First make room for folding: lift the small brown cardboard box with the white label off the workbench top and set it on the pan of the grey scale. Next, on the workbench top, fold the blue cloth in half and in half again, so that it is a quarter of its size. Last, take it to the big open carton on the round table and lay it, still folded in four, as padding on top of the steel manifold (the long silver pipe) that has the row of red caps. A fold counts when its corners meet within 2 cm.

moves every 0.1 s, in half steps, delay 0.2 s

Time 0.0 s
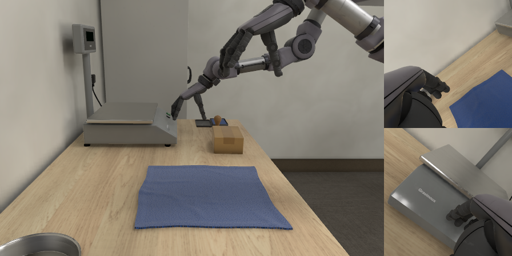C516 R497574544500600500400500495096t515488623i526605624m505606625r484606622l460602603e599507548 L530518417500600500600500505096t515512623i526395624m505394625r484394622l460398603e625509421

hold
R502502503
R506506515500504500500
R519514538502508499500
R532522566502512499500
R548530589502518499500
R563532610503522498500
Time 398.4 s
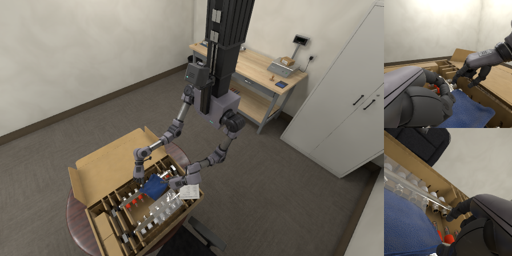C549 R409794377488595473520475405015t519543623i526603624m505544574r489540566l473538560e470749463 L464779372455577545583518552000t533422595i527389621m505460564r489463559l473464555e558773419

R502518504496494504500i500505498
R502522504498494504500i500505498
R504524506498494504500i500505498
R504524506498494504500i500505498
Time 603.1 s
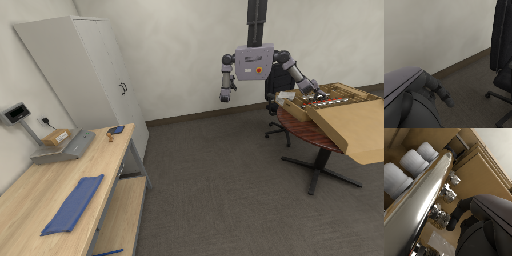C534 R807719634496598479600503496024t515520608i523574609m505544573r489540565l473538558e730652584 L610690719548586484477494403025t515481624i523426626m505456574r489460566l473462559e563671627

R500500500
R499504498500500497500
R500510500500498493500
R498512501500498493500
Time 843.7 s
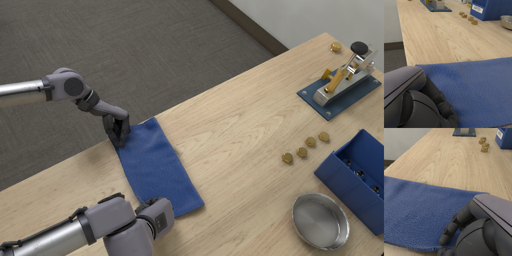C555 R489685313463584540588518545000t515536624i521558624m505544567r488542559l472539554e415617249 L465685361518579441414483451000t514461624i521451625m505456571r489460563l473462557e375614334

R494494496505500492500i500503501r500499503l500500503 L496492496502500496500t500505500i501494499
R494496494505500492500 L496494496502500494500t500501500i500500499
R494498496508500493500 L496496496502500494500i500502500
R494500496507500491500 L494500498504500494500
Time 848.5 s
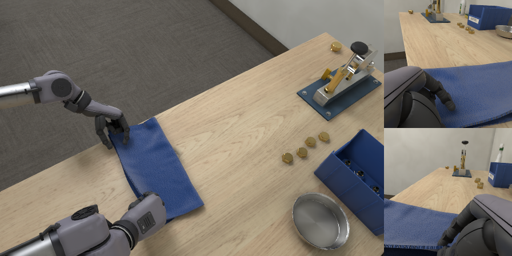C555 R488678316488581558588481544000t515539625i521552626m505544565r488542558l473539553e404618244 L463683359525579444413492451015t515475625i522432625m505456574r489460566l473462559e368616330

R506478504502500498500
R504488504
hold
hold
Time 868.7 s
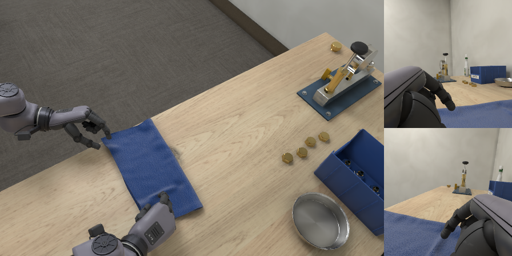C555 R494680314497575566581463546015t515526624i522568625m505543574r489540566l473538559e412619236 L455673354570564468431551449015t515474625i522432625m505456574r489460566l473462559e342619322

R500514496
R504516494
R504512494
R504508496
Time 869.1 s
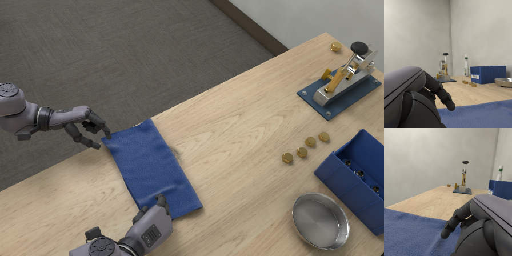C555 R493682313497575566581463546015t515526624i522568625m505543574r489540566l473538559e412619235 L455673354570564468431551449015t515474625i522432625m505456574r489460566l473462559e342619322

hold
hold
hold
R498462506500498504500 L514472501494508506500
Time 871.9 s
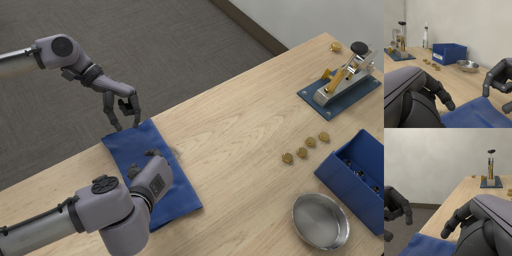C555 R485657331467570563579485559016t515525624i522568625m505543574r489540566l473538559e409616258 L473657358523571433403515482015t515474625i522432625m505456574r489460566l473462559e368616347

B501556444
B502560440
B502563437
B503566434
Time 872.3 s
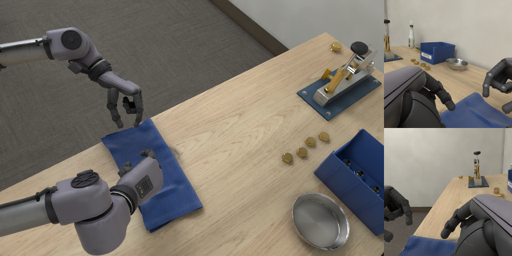C555 R482657331476570567587485547016t515525624i522568625m505543574r489540566l473538559e396616269 L474657359513571430401515497015t515474625i522432625m505456574r489460566l473462559e368616364

B503570430
B503571428
B503574425
B503575424
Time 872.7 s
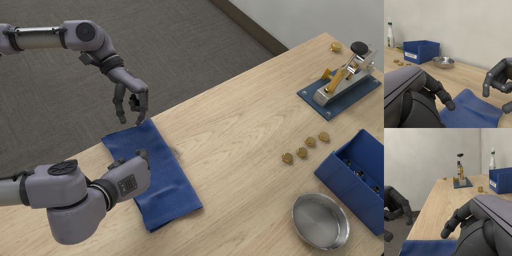C555 R478657333490570570594485529016t515525624i522568625m505543574r489540566l473538559e382616288 L476657362499571429402515516015t515474625i522432625m505456574r489460566l473462559e373616386

B504578422
B504580421
B504580420
B504578421
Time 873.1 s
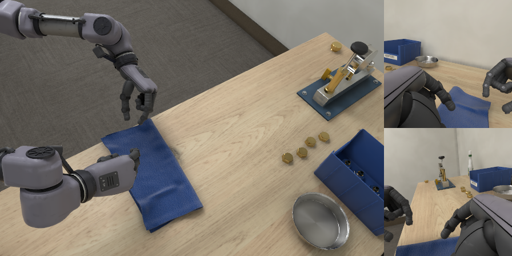C555 R474657335505570571598485508016t515525624i522568625m505543574r489540566l473538559e371616311 L478657364484571431408515536015t515474625i522432625m505456574r489460566l473462559e382616409

B504578421
B504578421
B504579421
B504577423
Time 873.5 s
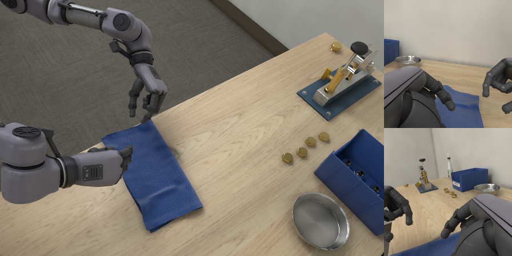C555 R470657338521570568598485486016t515525624i522568625m505543574r489540566l473538559e365616338 L481657365469571436419515556015t515474625i522432625m505456574r489460566l473462559e398616431

B503575425
B503573426
B503570430
B502566434
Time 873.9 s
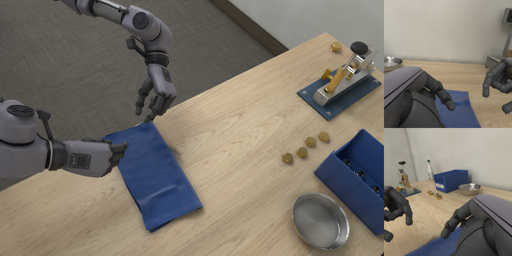C555 R468657342535570562592485465016t515525624i522568625m505543574r489540566l473538559e365616366 L484657366456571445433515573015t515474625i522432625m505456574r489460566l473462559e418616449

B502563436
B502560439
B502557443
B501553447
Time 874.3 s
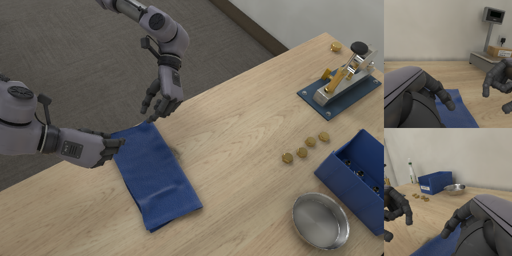C555 R466657346546570554584485448016t515525624i522568625m505543574r489540566l473538559e370616389 L486657366446571454448515584015t515474625i522432625m505456574r489460566l473462559e437616460

B501548452
B501544456
B501539461
B500533466
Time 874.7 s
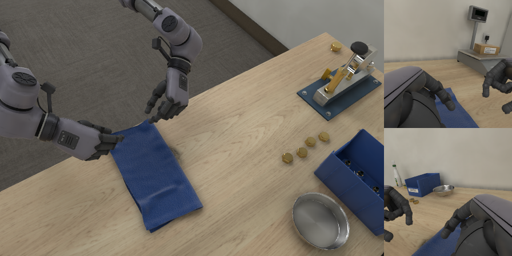C555 R465657349554570547576485436016t515525624i522568625m505543574r489540566l473538559e377616406 L489657366440571462461515591015t515474625i522432625m505456574r489460566l473462559e454616466

B500527472
B500523477
B500517483
B500512488
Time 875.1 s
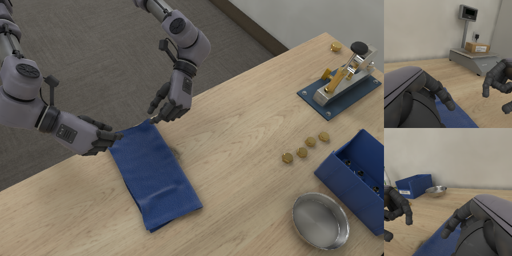C555 R465657350558570541569485430016t515525624i522568625m505543574r489540566l473538559e383616417 L490657366437571468469515594015t515474625i522432625m505456574r489460566l473462559e466616469

B500506494
hold
hold
hold
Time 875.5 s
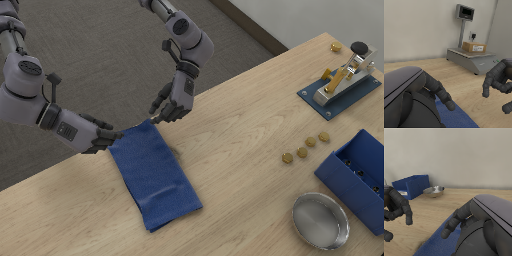C555 R465657351559570540567485428016t515525624i522568625m505543574r489540566l473538559e385616421 L491657366436571470472515595015t515474625i522432625m505456574r489460566l473462559e471616469

R500506500 L500506500
R500520500e500518500 L500520500e500518500
R500536500e500536500 L500536500e500536500
R500550502e500548500 L500548502e500548500
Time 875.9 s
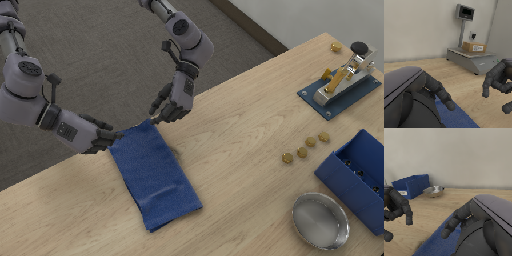C555 R465658351559570540567485428016t515525624i522568625m505543574r489540566l473538559e385616420 L490658366436571470472515595015t515474625i522432625m505456574r489460566l473462559e470616469

R500552500e500546498 L500552500e502546500
R500550500e500544498 L500550500e502544500
R500538500e500544502 L500538500e500544500
R500524500e500536504 L500524500e498536502
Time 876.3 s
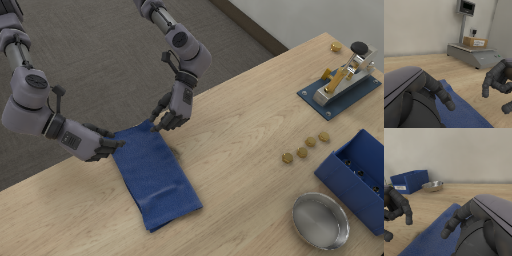C555 R465668351559570540567485428016t515525624i522568625m505543574r489540566l473538559e385624420 L490668366436571470472515595015t515474625i522432625m505456574r489460566l473462559e471624469

hold
hold
hold
hold
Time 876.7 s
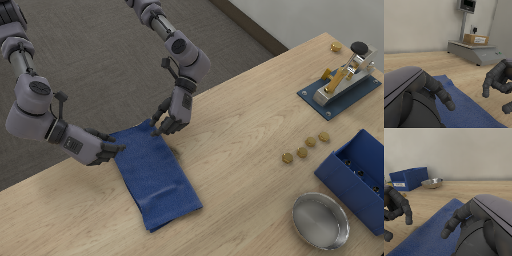C555 R465672351559570540567485428016t515525624i522568625m505543574r489540566l473538559e385631421 L490672366436571470472515595015t515474625i522432625m505456574r489460566l473462559e470631469

R502502502 L498504498
R519516507496498494500 L485518483492500499500
R531534510491498489500 L472536472486500497500
R525544508491498491500 L476544476488498497500
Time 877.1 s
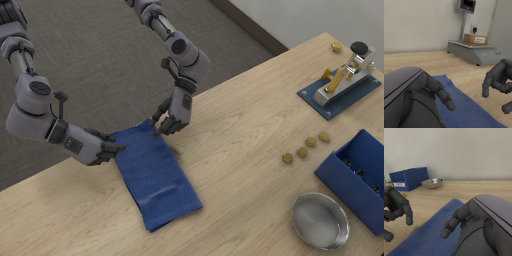C555 R466672351559570540567484428016t515525624i522568625m505543574r489540566l473538559e385631421 L490673365436571470472515595015t515474625i522432625m505456574r489460566l473462559e470630469

R508542503 L489542491
R502534502 L500534500
R500524500 L502526502
R500516500 L502518500
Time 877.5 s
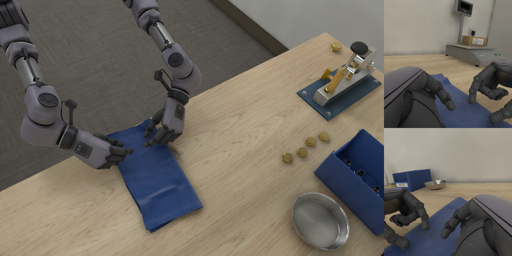C555 R470681352562569537567478429016t515525624i522568625m505543574r489540566l473538559e387630419 L486681361437569464472522593015t515474625i522432625m505456574r489460566l473462559e470630467

R500512500 L500512500
R500506500 L500508500
R500504500 L500504500
hold
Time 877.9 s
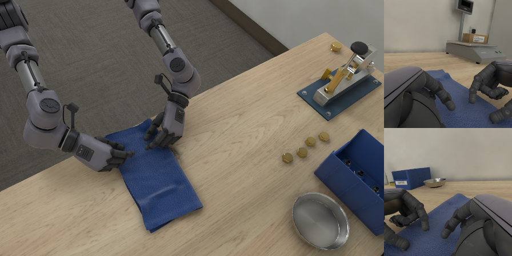C555 R470684352562569537567478429016t515525624i522568625m505543574r489540566l473538559e387630418 L486684361437569464471522593015t515474625i522432625m505456574r489460566l473462559e471629466

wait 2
Lt500501499
L498502500
R496500504t500501501 L496502504
R495502508 L493502511t499501500
R491502515500498502500 L489500517
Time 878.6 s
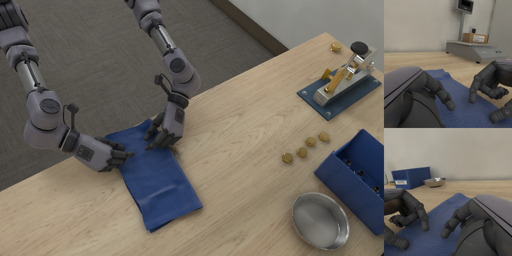C555 R470684352562569537567478429016t515525624i522568625m505543574r489540566l473538559e387630417 L486685361437569464471522593015t516474624i522432625m505456574r489460566l473462559e471629466

R489502519500496500500 L488500521500498500500t499501501
R488500521500496500500t500498500 L486500523500496500500
R486502523500496500500 L482502527500496500500t499502501
R486500523500496500500 L482502527500496500500
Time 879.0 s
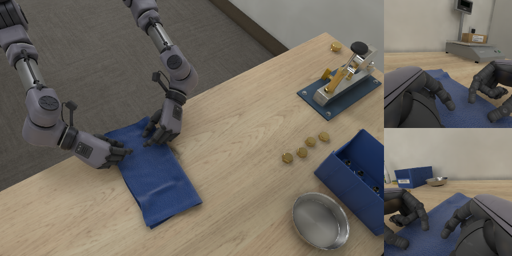C555 R468684355561569538568478430014t515527625i522568625m505543574r489540566l473538559e386630420 L484685364438569464471522593015t515474624i522432625m505456574r489460566l473462559e469630469

R488500521500496500500t499498500 L486502525500496500500
R489500517t499498500 L487500519
R491500513500498500500t499498500 L489500515500498500500
R495498508t499498500 L494498506
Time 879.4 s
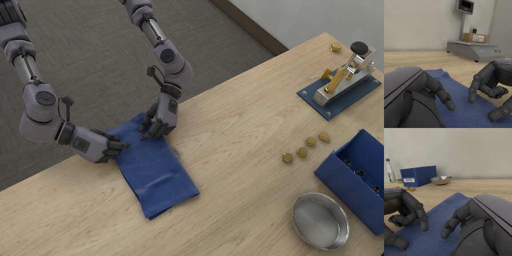C555 R465684359560570539570478432015t516526625i522568625m505543574r489540566l473538559e384632424 L481685370439569462468522592014t515474624i522432625m505456574r489460566l473462559e464632475

R498492504 L496492504
R498482502498500496500 L498482504496500500500t499503500
R494474506495500492500 L495474508492500499500t500502500
R482470523493500488500t500501500 L484470523486500497500t501500500
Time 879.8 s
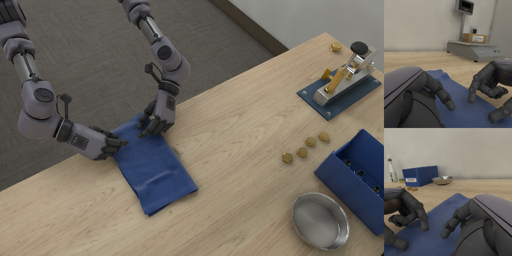C555 R465683361560570540571478433016t515525624i522568625m505543574r489540566l473538559e383632425 L480684371439570462467522592016t514475625i522432625m505456574r489460566l473462559e461632477

R473470538491500487500 L473472538484500497500t501498500
R464480549491500487500 L466480551484500497500
R465490547491500487500 L467488547486500497500
R478494530 L478494528490500499500
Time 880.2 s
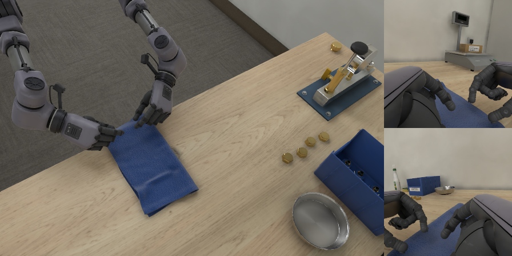C555 R461677366565567536568469434015t515525624i522568625m505543574r489540566l473538559e378633432 L477678377441567455468531589016t515475625i522432625m505456574r489460566l473462559e457633484

L491498511
hold
hold
R498502502
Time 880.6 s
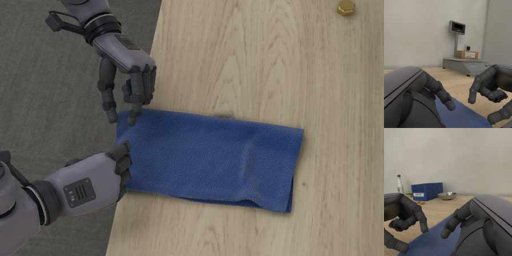C557 R464714378523565573593463504015t515525624i522568625m505543574r489540566l473538559e356672362 L467714396495565424415537537015t515475625i522432625m505456574r489460566l473462559e373671456

hold
L500502500
R499502499 L499502501
hold
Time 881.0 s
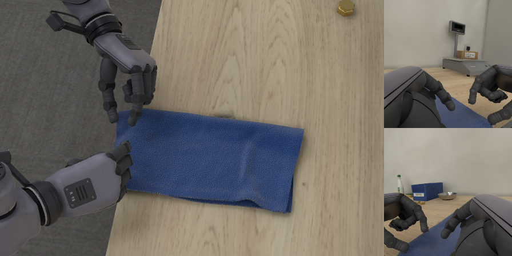C557 R464714378522565573593463504015t515525624i522568625m505543574r489540566l473538559e356672362 L467715396495565424415537537015t515475625i522432625m505456574r489460566l473462559e374671457

hold
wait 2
B494493507
B486482517
B480475524
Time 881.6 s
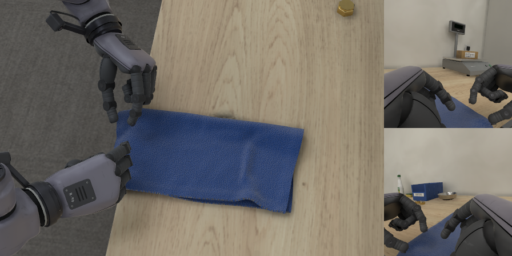C557 R464714378522565573593463504015t515525624i522568625m505543574r489540566l473538559e356672362 L467715396495565424415537537015t515475625i522432625m505456574r489460566l473462559e374671457

B482477521
hold
hold
hold
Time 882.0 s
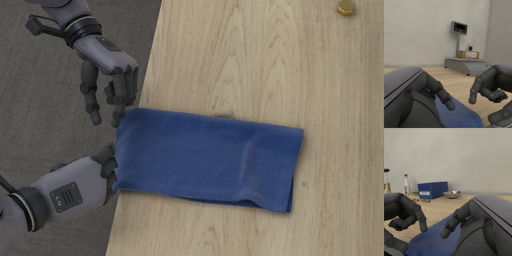C557 R457715376518565574593464509015t515525624i522568625m505543574r489540566l473538559e351672355 L459715395499564424413537532015t515475625i522432625m505456574r489460566l473462559e363671451

L501500501
hold
R500500500
hold
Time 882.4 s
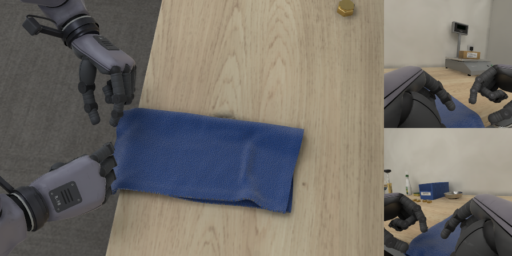C557 R457714377518565574593463509015t515525624i522568625m505543574r489540566l473538559e350672355 L460715396499565424413537532015t515475625i522432625m505456574r489460566l473462559e363671451

hold
hold
R499512513501506493500t500496500i500504500 L501510520497506494500t500504500i500496500
R497526524502510489500t500492500i501507500 L500522538494510489500t500507500i501493500
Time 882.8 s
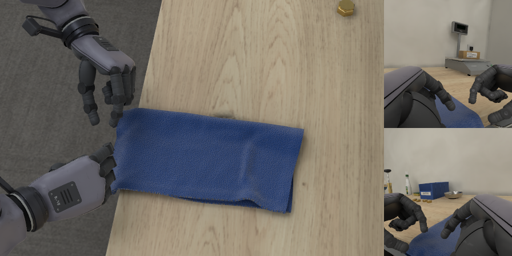C557 R457714377518565574593463509015t515525624i522568625m505543574r489540566l473538559e351672355 L460715396499565424413537532015t515475625i522432625m505456574r489460566l473462559e363671451

R494536524505508486500t500492500i501507500 L499532537494508486500t500508500i501493500
R498536509502502486500 L499534516492504488500
R503536494501500487500 L503536497494500489500i500498500
R506534497501500490500 L507534498495500490500
